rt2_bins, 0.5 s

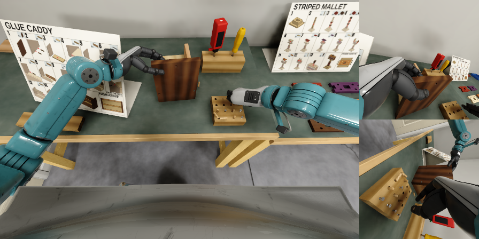R 467 -207 900, 64 -10 -76, 16 99 0, 7, tips 15 31 124, 15 62 125, 6 44 74. L 524 62 993, 0 -89 -45, -100 -2 4, 34, tips 15 -22 124, 21 -71 125, 4 -71 125. Base. Head 0 62. Camera 125 0 1365, 47 0 -88, 0 -100 0

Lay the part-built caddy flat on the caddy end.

0 128 128 128 128 128 128 234 128 128 128 128 128 128 128 128 128 128 128 128 128 128 128 206 128 124 128 128 133 128 128 134 128 128 128 128 128 128
